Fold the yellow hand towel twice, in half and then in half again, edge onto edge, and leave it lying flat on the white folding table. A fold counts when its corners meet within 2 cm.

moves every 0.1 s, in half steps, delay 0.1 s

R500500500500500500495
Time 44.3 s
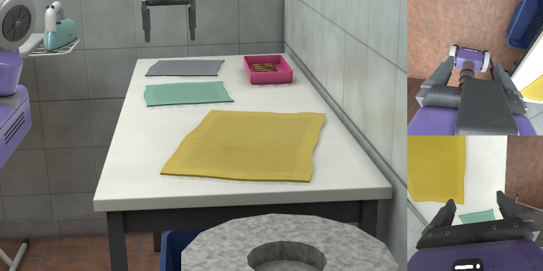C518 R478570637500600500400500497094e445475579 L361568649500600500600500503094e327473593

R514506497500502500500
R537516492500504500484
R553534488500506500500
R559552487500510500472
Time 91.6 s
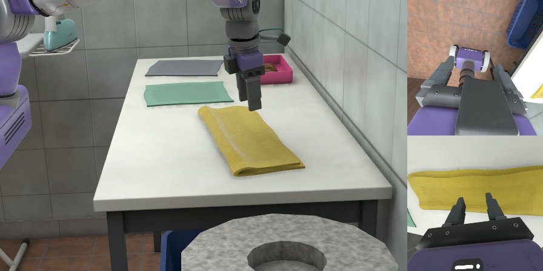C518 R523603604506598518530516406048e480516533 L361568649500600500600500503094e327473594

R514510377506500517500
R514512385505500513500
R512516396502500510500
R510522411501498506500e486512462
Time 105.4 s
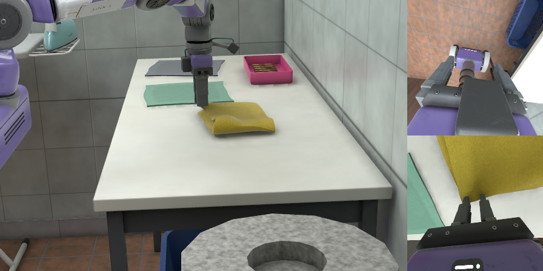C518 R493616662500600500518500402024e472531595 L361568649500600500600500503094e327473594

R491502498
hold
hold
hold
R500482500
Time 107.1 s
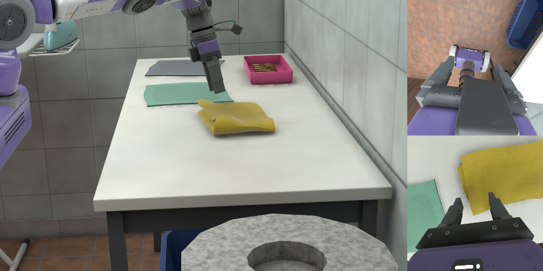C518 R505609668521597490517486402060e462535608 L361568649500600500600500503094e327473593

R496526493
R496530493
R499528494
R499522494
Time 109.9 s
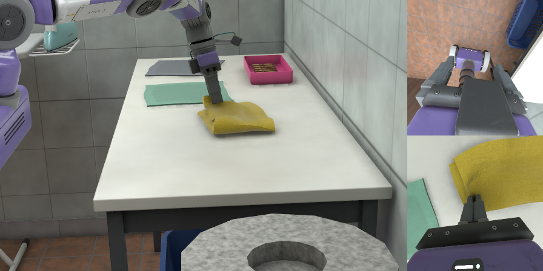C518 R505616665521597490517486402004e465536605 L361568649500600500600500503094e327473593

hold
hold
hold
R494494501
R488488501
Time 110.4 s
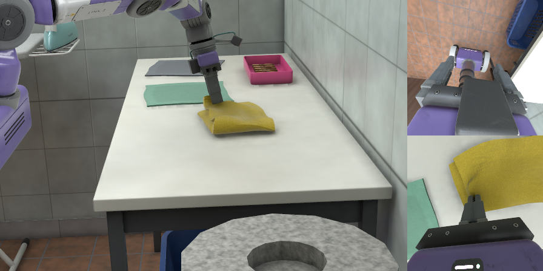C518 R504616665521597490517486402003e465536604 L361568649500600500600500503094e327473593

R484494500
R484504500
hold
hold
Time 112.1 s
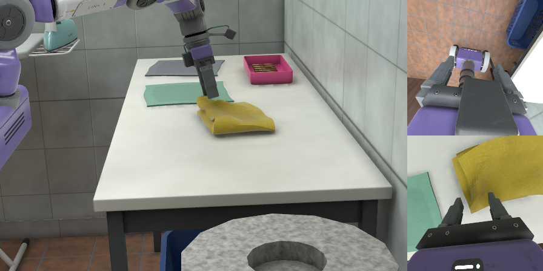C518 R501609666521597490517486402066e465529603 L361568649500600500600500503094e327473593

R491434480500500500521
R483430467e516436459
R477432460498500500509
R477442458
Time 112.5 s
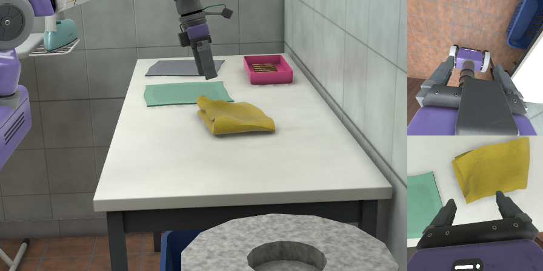C518 R498594660522597490517486402094e467515595 L361568649500600500600500503094e327473594

R480454462
R483464467
R488476478
hold
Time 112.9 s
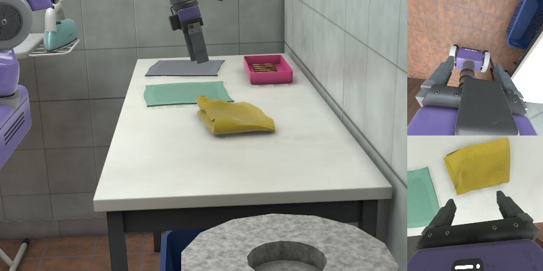C518 R494584653522597490517486402094e467505588 L361568649500600500600500503094e327473593

R498500499
hold
hold
hold
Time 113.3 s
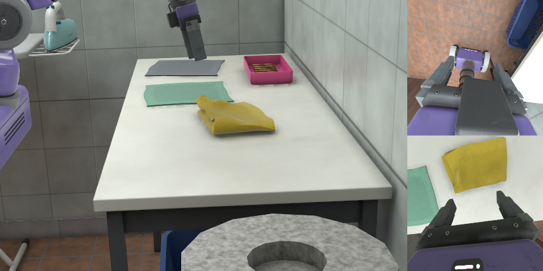C518 R493584652521597490517486402094e467505588 L361568649500600500600500503094e327473593

hold
hold
hold
hold
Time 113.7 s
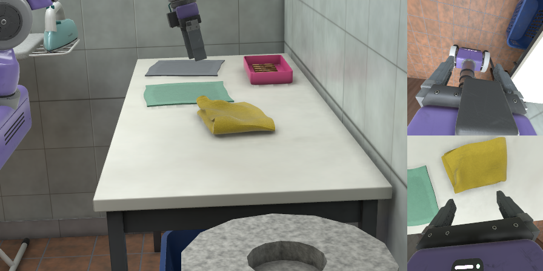C518 R493584652521597490517486402094e467505588 L361568649500600500600500503094e327473593

hold
hold
hold
hold
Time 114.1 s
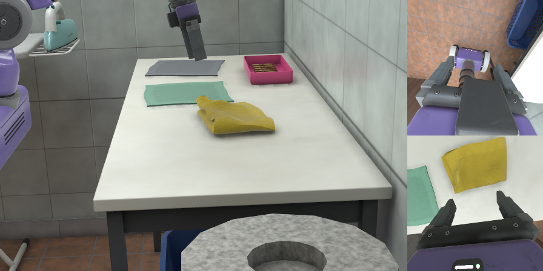C518 R493584652521597490517486402094e467505588 L361568649500600500600500503094e327473593

done
